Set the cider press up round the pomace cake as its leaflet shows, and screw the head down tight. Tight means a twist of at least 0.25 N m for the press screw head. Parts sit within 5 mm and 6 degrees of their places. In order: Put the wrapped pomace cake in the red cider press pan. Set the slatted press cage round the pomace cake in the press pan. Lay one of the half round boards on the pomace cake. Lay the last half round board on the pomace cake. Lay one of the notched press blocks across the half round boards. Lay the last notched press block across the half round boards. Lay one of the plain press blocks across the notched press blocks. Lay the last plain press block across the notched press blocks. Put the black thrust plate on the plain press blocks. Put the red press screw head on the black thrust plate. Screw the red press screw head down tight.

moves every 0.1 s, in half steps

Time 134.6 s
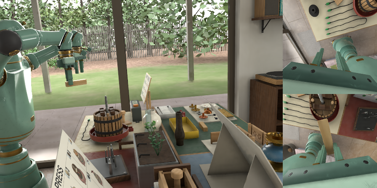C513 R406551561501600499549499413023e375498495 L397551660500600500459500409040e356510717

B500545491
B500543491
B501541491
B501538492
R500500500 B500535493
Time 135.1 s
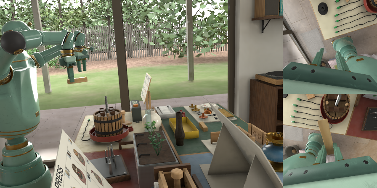C513 R403551581500600499546499411023e369498515 L397551680500600500456500410040e359510738

B500532493
B501529494
B501526494
B500523495
B500520496
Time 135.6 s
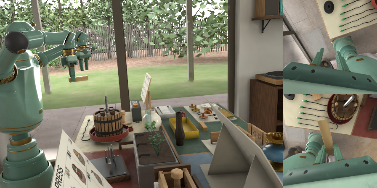C513 R402551593500600499544499410023e366498529 L397551692500600500454500411040e360510752

B500517497
B500514497
B500510497
B500507499
hold
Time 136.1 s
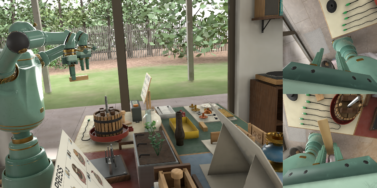C513 R401551598500600499543499410023e365498535 L398551697500600500453500412040e361510759

B500502499
B500504495
B500508491
B500513488
B501517483
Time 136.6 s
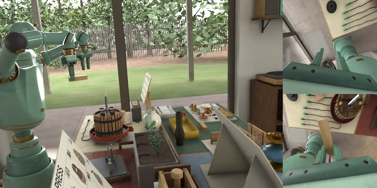C513 R399551599500600500541499409023e362498538 L399551698500600501451500413040e364510761

B501521478
B500526474
B500530470
B501533467
B502537463
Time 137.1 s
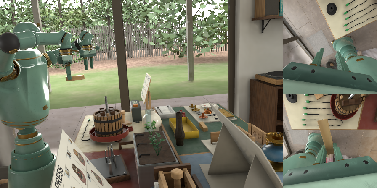C513 R394551604501600499530499405023e351498546 L405551702500600501441500419040e376510768

B502541459
B502544456
B502547453
B502550450
B502552447
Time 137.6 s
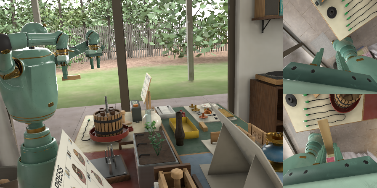C513 R386551612500600499512499401023e334498563 L415551707500600501428500431040e398510777

B503554445
B503557443
B503559442
L499500502 B503560440
B503561439
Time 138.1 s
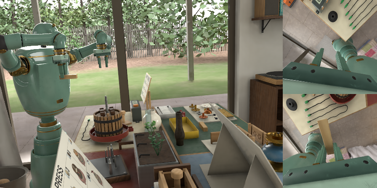C513 R380551625500600499490499401023e318498588 L428551711500600501414500449040e427510782

B503562438
B504562437
B504562438
B503563437
B503561438
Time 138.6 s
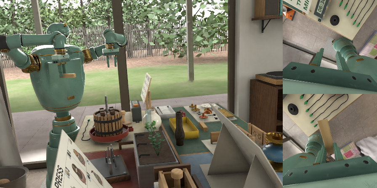C513 R376551638500600499469499405023e306498618 L442551712500600501405500469040e459510781

B504561439
B503559441
B503558442
B503556444
B503554446
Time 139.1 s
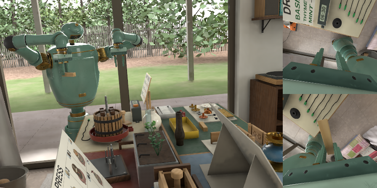C513 R375551653500600499448499415023e303498649 L456551709500600500400500491040e488510773

B503552448
B502549450
B502546453
B502544457
B501541460
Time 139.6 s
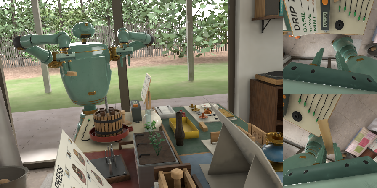C513 R377551665500600499432499427023e305498674 L468551704500600500401500511040e511510761

B501536464
B501533467
B501529471
B501525475
B500520479
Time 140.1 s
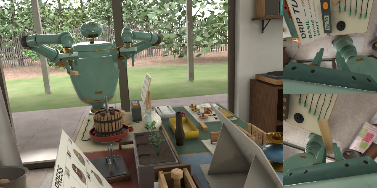C513 R379551672499600499424499435023e309498690 L474551700500600500403500523040e524510752

B500516483
B500512488
B500508493
B500504497
B502504498
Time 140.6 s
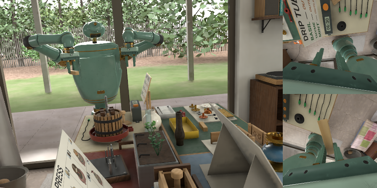C513 R380551674499600499422499438023e311498695 L476551699500600500403500526040e528510748

B504508496
B507515492
B511522489
B514528486
B517534484
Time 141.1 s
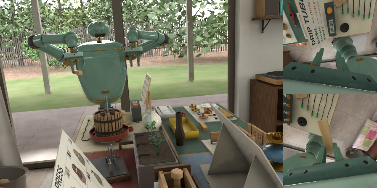C513 R388551672500600499419499441023e319498696 L485551694501600500404500530040e537510742

B520539481
B522544478
B524547477
B525550476
B526552475
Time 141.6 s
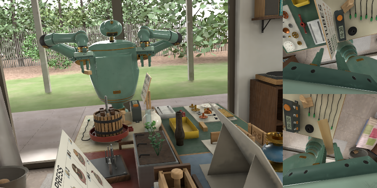C513 R406551667500600499415499448023e338498697 L504551680501600500407500538040e560510725

B527553474
B527553474
B527552474
B526550475
B524548477
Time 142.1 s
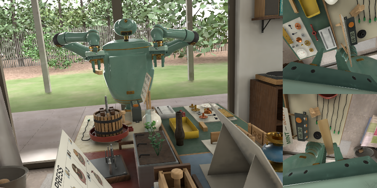C513 R424551660499600500410499456023e361498696 L523551665500600500411500546040e584510702

B522544479
B520540480
B517535483
B514529486
B511523489
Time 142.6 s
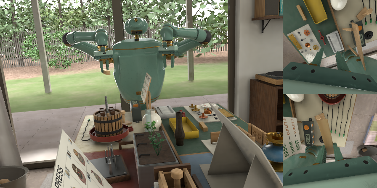C513 R438551654499600500407499463023e377498694 L538551651500600500415500552040e600510684

B508517492
B505510495
hold
hold
hold
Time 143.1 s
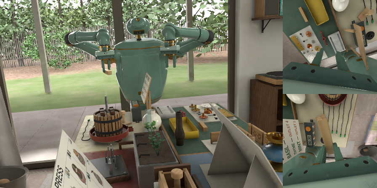C513 R440551653499600500407499464023e381498693 L539551648500600500415500553040e604510680

hold
hold
hold
hold
L513500483500496500508
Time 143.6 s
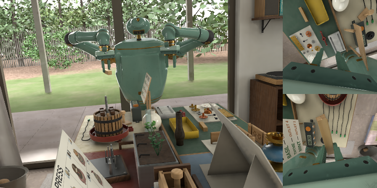C513 R440551653499600500407499464023e381498693 L540551648501600500415500553040e604510680

L530500462500490500500
L544500442500486500500
L553500428500484500500
L560500422500482500500
L561502419498482499500
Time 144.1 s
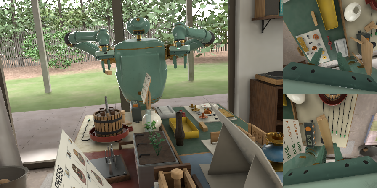C513 R440551653499600499407499464023e381498693 L553551629500600501408500540048e604512679

L562506417498482499500
L560514418498480499500
L555526423498480499500
L551538428496480499500
L545554438496480499500
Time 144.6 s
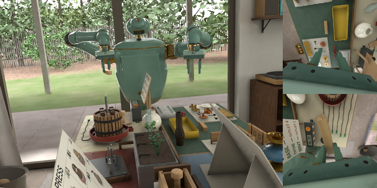C513 R440551653499600499407499464023e381498693 L569558608500600501403500522048e599517673

L537570448498480499500
L528582461499482497500
L519590473496486499500
L510596485496488499500
L504602495498488499500
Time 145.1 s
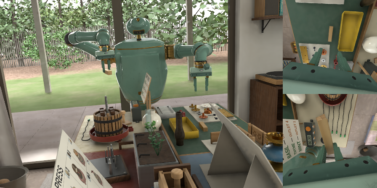C513 R440551653499600500407499464023e381498693 L575583600501600501400501508048e596530669

L500600500498488499500
L499598502498488499500
L499594504497490501500
L499590502497492501500
L499572502500492500500
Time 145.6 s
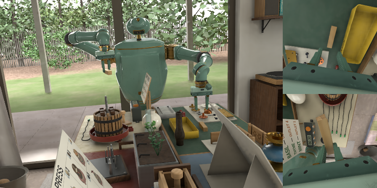C513 R440551653499600500407499464023e381498693 L575609600501600501400501498048e595543669

L497550501500494500500
L497526501
hold
hold
hold
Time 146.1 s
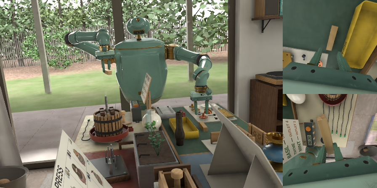C513 R440551653499600500407499464023e381498693 L574614600500600500400501496048e594546669

L502524501
L504548501
L503554499498502499500
L499550497
L498544499
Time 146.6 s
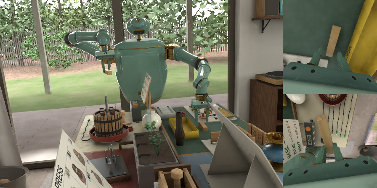C513 R440551653499600500407499464023e381498693 L575626600501600500400501497048e591552669

L499536502
L499520502
L500506500
hold
L499498502500500500460
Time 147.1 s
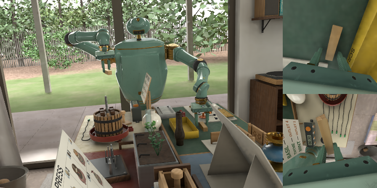C513 R440551653499600500407499464023e381498693 L575630600501600500400501497048e589555668

L499498502500500500460
L500498500500500500460
L500498500500500500490
L500498500500500500490
L500498500500500500490
hold
L501500503
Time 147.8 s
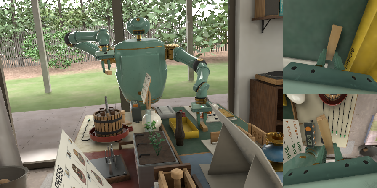C513 R440551653499600500407499464023e381498693 L575630600501600500400501497023e589555668

L501500503
hold
hold
L499474502
L497448501
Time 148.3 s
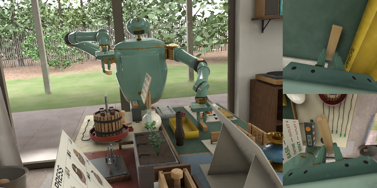C513 R440551653499600500407499464023e381498693 L575628600501600500400501497023e590554669

L498428499
L500418500500498500500
L502408501500496500500e519450501
L503400499502492501500e515446501
L503396499502492501500e510448502
